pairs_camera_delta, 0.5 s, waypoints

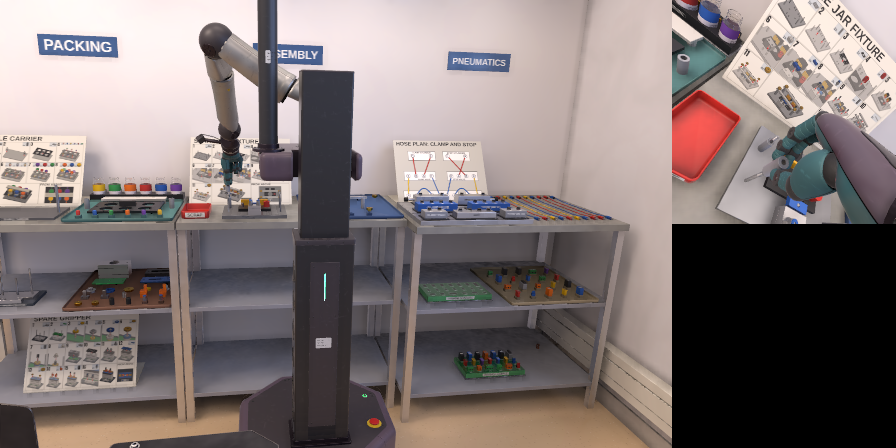R -404 -158 1899, -3 96 28, -16 -28 95, 7, tips 16 36 124, 23 59 126, 6 56 125, -10 43 56, -22 42 51. Base. Camera 472, 3 -97 -25

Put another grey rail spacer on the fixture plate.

position x=+1 y=+8 z=-1 rotation rx=+1.3 ry=-0.4 rz=+1.8 grip=-7 thumb thumb_x=+3 thumb_y=+13 thumb_z=-4 index index_x=-2 index_y=-10 index_z=-4 middle middle_x=+0 middle_y=-3 middle_z=-2 ring ring_x=+0 ring_y=+0 ring_z=+0 little little_x=+0 little_y=+0 little_z=+0 | base forward=+0 left=+0 turn_left=+0.0
